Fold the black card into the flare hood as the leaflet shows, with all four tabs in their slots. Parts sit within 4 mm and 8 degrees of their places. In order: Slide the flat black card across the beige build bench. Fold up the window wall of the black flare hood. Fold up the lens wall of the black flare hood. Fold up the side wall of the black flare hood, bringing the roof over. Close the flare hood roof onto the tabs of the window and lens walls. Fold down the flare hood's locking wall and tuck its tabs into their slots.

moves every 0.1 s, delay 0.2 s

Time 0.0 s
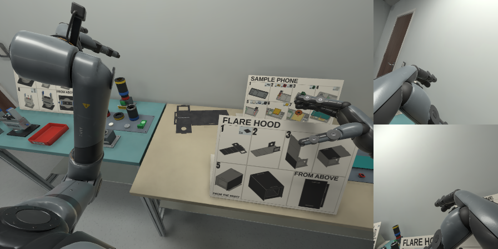C542 R570557321415534539523457587096t517487622i529606624m506607625r482607621e620551194 L435525368529539587584534457096t517513622i529394624m506393625r482393621e421602301

hold
R500498500 L500498500
R500494500e500494500 L500494500e500494500
R500488500e500488500 L500488500e500488499
R500482499e500482500 L500483499e500483499
R500478499e500479500 L499478499e500479502
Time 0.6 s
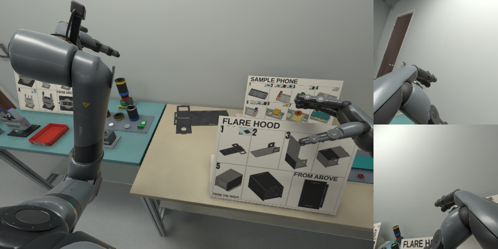C542 R570556321415534539523457587096t517487622i529606624m506607625r482607621e620551193 L435525368529539587584534457096t517513622i529394624m506393625r482393621e421602301

R500475500e500477500 L499475500e500476505
R500478500e500479500 L500477500e500478503
R500480500e500480500 L501480500e500480500
R500481500e500480500 L500481500e500481499
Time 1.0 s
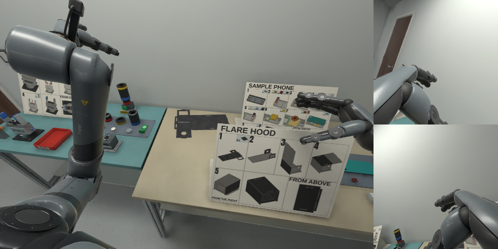C542 R570555321415534539523457587096t517487622i529606624m506607625r482607621e620551193 L435523368529539587584534457096t517513622i529394624m506393625r482393621e421602303

R500479500e500480500 L500479500e500480500
R499479500e500480500 L500479500e500479501
R500481500e500481500 L500480500e500481500
R500482500e500481500 L500481500e500481499
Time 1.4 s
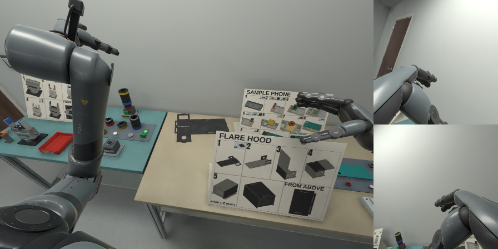C542 R570555321415534539523457587096t517487622i529606624m506607625r482607621e620551194 L435523368529539587584534457096t517513622i529394624m506393625r482393621e421601303

R500480500e500480500 L500481500e500481499
R500480499e500480500 L500480500e500481499
R500480499e500480500 L500480499e500480499
R500478500e500479500 L500479499e500479500
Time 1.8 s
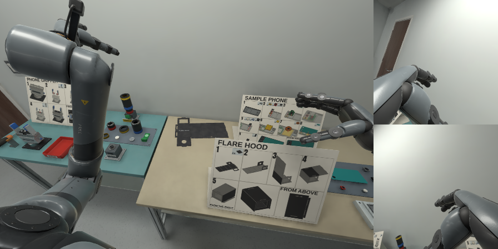C542 R570555321415534539523457587096t517487622i529606623m506607625r482607621e620550193 L435524368529539587584534457096t517513622i529394624m506393625r482393621e421601303

R500479500e500479500 L500479500e500480500
R500480500e500480500 L500480501e500480500
R500483500e500482500 L500482500e500482498
R500488500e500485500 L500488500e500487494
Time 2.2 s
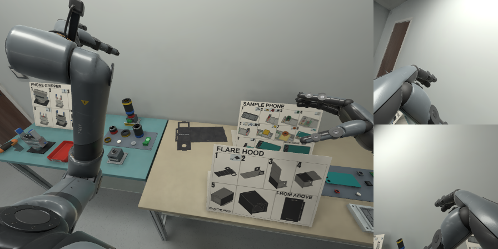C542 R570555321415534539523457587096t517487622i529606623m506607625r482607621e620551193 L435524368529539587584534457096t517513622i529394624m506393625r482393621e421602303

R500493500 L500493500e500493495
hold
L500500500
hold
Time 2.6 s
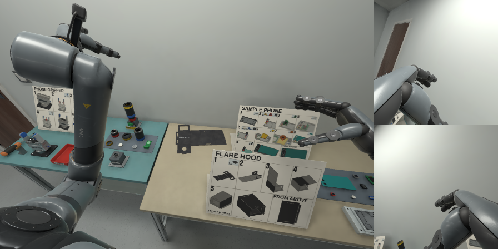C542 R570557321415534539523457587096t517487622i529606623m506607625r482607621e620551194 L435526368529539587584534457096t517513622i529394623m506393625r482393621e421602301

hold
hold
B500500502
B499500508
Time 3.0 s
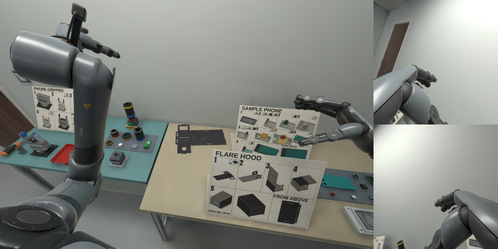C542 R570557321415534539523457587096t517487622i529606623m506607625r482607621e620551193 L435525368529539587584534457096t517513622i529394623m506393625r482393621e421602301

B497500517
B496500527
R498499500 L497500499 B495500535
R497499500 B494500541
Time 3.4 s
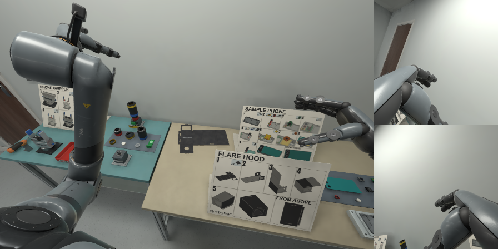C542 R570557321415534539523457587096t517487622i529606623m506607625r482607621e620551193 L435525368529539587584534457096t517513622i529394623m506393625r482393621e421602301

L498500499 B493500547
B492500554
L500499499 B491499561
L499499499 B490499566
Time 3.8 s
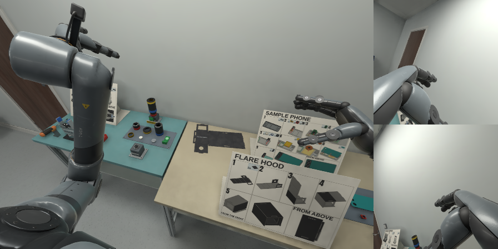C542 R570557321415534539523457587096t517487622i529606623m506607625r482607621e620551194 L434525368529539587584534457096t517513622i529394623m506393625r482393621e421602300

R498499500 B489499569
B488499574
B488499578
B488499579
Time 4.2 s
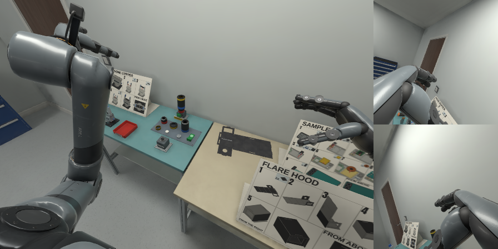C542 R570557321415534539523457587096t517487622i529606623m506607625r482607621e620551194 L434525368529539587584534457096t517513622i529394623m506393625r482393621e421602300

B488499581
B488499583
B487499582
B487499581
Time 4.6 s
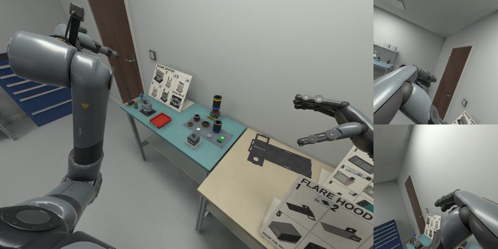C542 R570557321415534539523457587096t517487622i529606623m506607625r482607621e620551190 L434525368529539587584534457096t517513622i529394623m506393625r482393621e424602304

B488499578
B489499576
B489499572
B490499567
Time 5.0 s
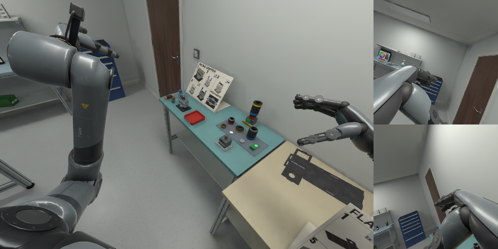C542 R570557321415534539523457587096t517487622i529606623m506607625r482607621e620551191 L434525368529539587584534457096t517513622i529394623m506393625r482393621e424602303

B491499562
B491499556
B492499551
R501500499 B493499544
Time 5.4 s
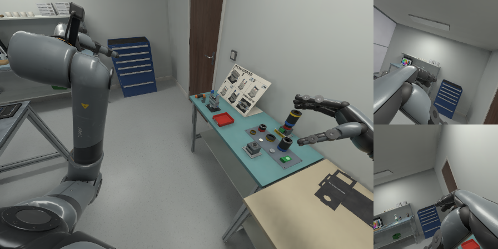C542 R570557321415534539523457587096t517487622i529606623m506607625r482607621e621551194 L434525368529539587584534457096t517513622i529394623m506393625r482393621e421602301

L501500500 B495499536
L502500501 B496499528
R502500500 B497499521
B498500514
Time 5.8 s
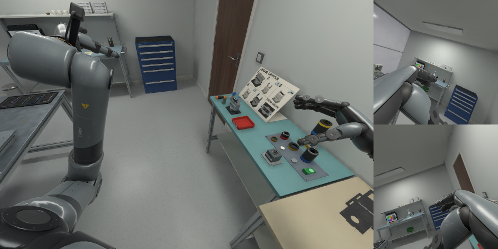C542 R570557321415534539523457587096t517487622i529606623m506607625r482607621e621551194 L434525368529539587584534457096t517513622i529394623m506393625r482393621e422602301

R501500499 L501500500
B505500503
L501500500 B514500504
B524500509
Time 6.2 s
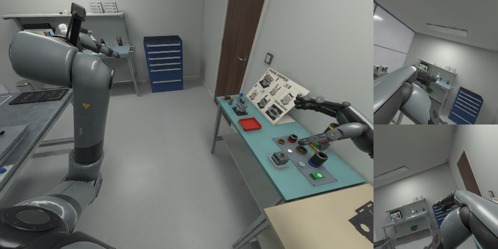C541 R570556321415534539523457587096t517487622i529606623m506607625r482607621e621551194 L435525368529539587584534457096t517513622i529394623m506393625r482393621e422602302

B533500514
B541500519
B549501521
L499500502 B555501523
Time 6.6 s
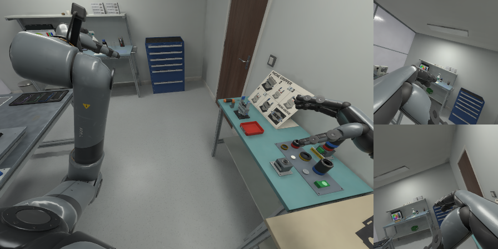C542 R570557321415534539523457587096t517487622i529606623m506607625r482607621e620551194 L435525368529539587584534457096t517513622i529394623m506393625r482393621e421602301

R499500501 B561501524
B564502524
B566502526
B567502525
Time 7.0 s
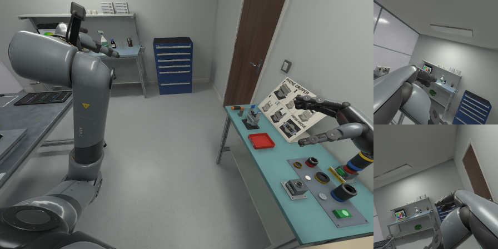C542 R570557321415534539523457587096t517487622i529606623m506607625r482607621e620551194 L435525368529539587584534457096t517513622i529394623m506393625r482393621e421602302

B567502523
B565502523
B561502521
B555501518
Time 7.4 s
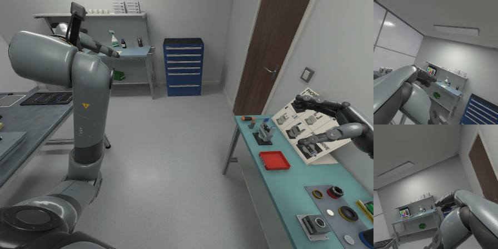C542 R570557321415534539523457587096t517487622i529606623m506607625r482607621e619551189 L435525368529539587584534457096t517513622i529394623m506393625r482393621e421602298

B550501515
R500499497 L500499497 B542501514
B533501512
B524501507
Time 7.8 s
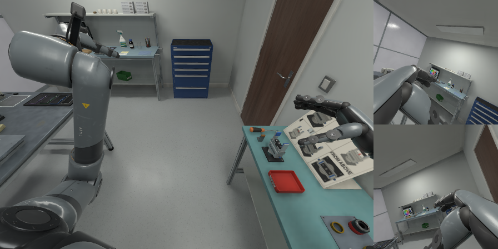C542 R570557321415534539523457587096t517487622i529606623m506607625r482607621e619551190 L435525368529539587584534457096t517513622i529394623m506393625r482393621e421602299

B515501503
B506501499
B501501490
B500501477
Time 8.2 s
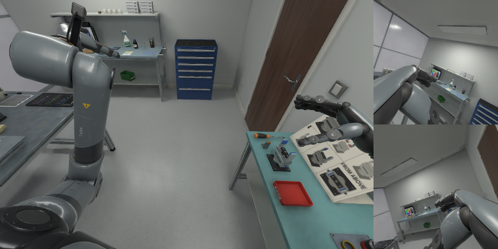C542 R570557321415534539523457587096t517487622i529606623m506607625r482607621e620551193 L435525368529539587584534457096t517513622i529394623m506393625r482393621e421602300

B501500462
L503501502 B502500449
R503501501 B503500439
B503500432
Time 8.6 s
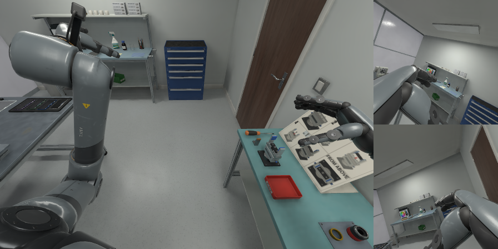C542 R570557321415534539523457587096t517487622i529606623m506607625r482607621e621551194 L435525368529539587584534457096t517513622i529394623m506393625r482393621e422602301

L501499499 B503500428
R500499497 B503500429
R500499498 B504500432
B503500439
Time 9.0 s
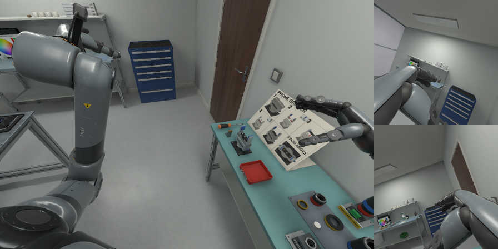C542 R570557320415534539523457587096t517487622i529606623m506607625r482607621e620551193 L435525369529539587584534457096t517513622i529394623m506393625r482393621e421602301

B503500448
R499500501 L499500500 B502500461
B501501474
R498499500 L497500499 B501501489
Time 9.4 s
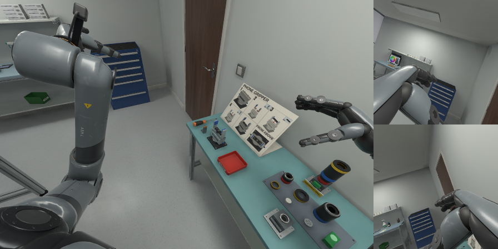C542 R570557321415534539523457587096t517487622i529606623m506607625r482607621e620551193 L435525368529539587584534457096t517513622i529394623m506393625r482393621e421602301

R497499500 L496500498
B500501500
B500501498
B500501495
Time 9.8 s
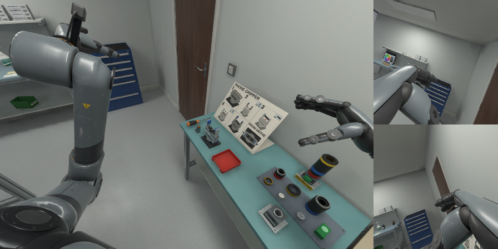C542 R570557321415534539523457587096t517487622i529606623m506607625r482607621e620551193 L435525368529539587584534457096t517513622i529394623m506393625r482393621e421602301

B500501492
B500501490
B501501490
B501501489
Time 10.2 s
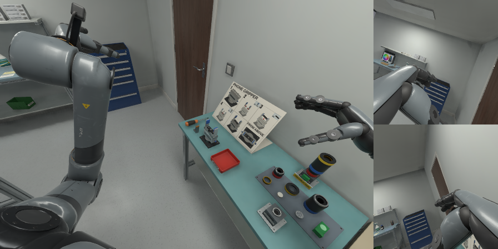C542 R570557321415534539523457587096t517487622i529606623m506607625r482607621e620551194 L435525368529539587584534457096t517513622i529394623m506393625r482393621e421602301

B501501488
L500500501 B501501487
B500501486
B500501485
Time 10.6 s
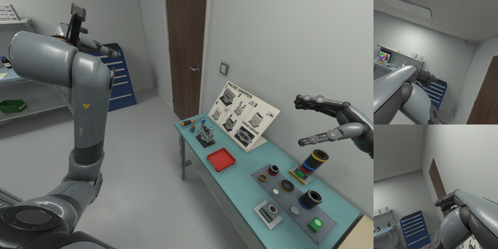C542 R570557321415534539523457587096t517487622i529606623m506607625r482607621e620551193 L435525368529539587584534457096t517513622i529394623m506393625r482393621e422602301

B501501485
B501501484
B501501483
B501501483
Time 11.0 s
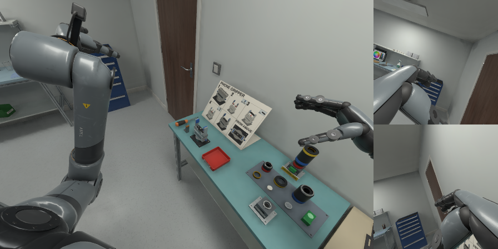C542 R570557321415534539523457587096t517487622i529606623m506607625r482607621e621551194 L435525368529539587584534457096t517513622i529394623m506393625r482393621e421602300

B501501483
B501501482
B501501483
B501501483
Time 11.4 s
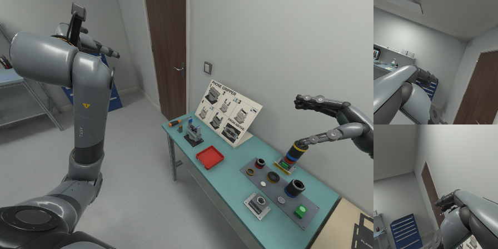C542 R570557321415534539523457587096t517487622i529606623m506607625r482607621e620551193 L435525368529539587584534457096t517513622i529394623m506393625r482393621e421602301

B501501483
B501501483
B501501484
B501501485
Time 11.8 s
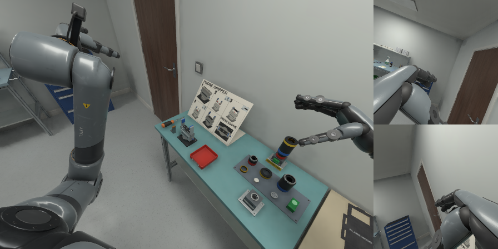C542 R570557321415534539523457587096t517487622i529606623m506607625r482607621e620551193 L435525368529539587584534457096t517513622i529394623m506393625r482393621e421602301

B501501485
B501501486
B501501487
B501501489
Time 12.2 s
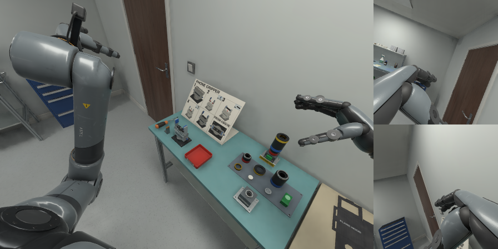C542 R570557321415534539523457587096t517487622i529606623m506607625r482607621e620551194 L435525368529539587584534457096t517513622i529394623m506393625r482393621e421602301

B501501490
B501501491
B501501492
B500501493
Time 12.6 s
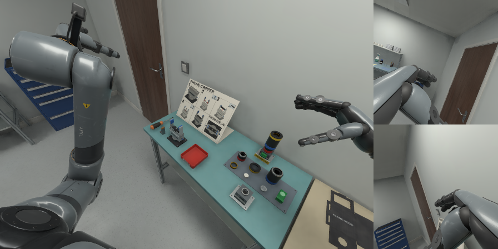C542 R570557321415534539523457587096t517487622i529606623m506607625r482607621e620551193 L435525368529539587584534457096t517513622i529394623m506393625r482393621e421602301

B500501495
B501501497
hold
hold
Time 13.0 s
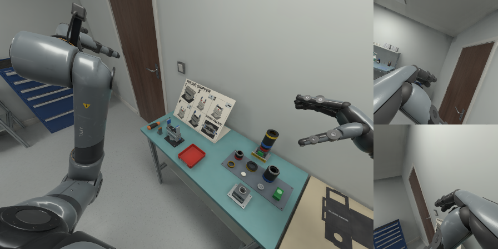C542 R570557321415534539523457587096t517487622i529606623m506607625r482607621e620551194 L435525368529539587584534457096t517513622i529394623m506393625r482393621e421602301

hold
hold
hold
B500500500
hold
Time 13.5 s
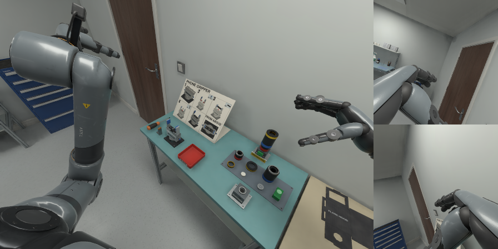C542 R570557321415534539523457587096t517487622i529606623m506607625r482607621e620551194 L435525368529539587584534457096t517513622i529394623m506393625r482393621e421602301

hold
hold
hold
hold
hold
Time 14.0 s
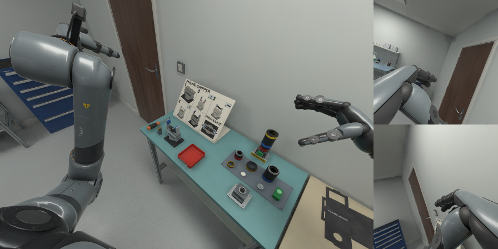C542 R570557321415534539523457587096t517487622i529606623m506607625r482607621e620551193 L435525368529539587584534457096t517513622i529394623m506393625r482393621e421602301

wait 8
B497500500
B488500500
B479500501
B476500505
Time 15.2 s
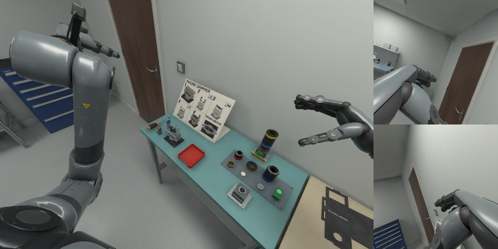C542 R570557321415534539523457587096t517487622i529606623m506607625r482607621e620551191 L435526368529539587584534457096t517513622i529394623m506393625r482393621e421602299

B484500508
B496500502
B503500485
B506499463
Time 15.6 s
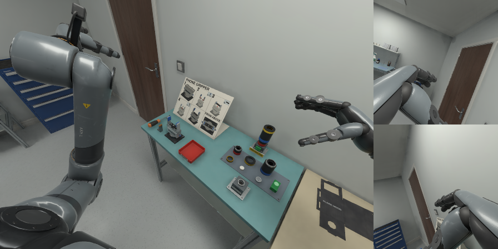C541 R570556321415534540523456587096t517487622i529606623m506607625r482607621e621551197 L435524368529538588584534457096t517513622i529394623m506393625r482393621e422603304

R505503504 L506502506 B507499444
L505497496 B508499434
B508499429
R500498495 B509499429
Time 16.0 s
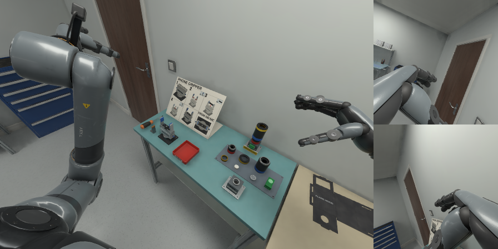C542 R570557320415534539523457588096t517487622i529606623m506607625r482607621e620551188 L435526368529540587584534457096t517513622i529394623m506393625r482393621e424602301

B509499432
B508499440
B507499452
R500499499 B505499466
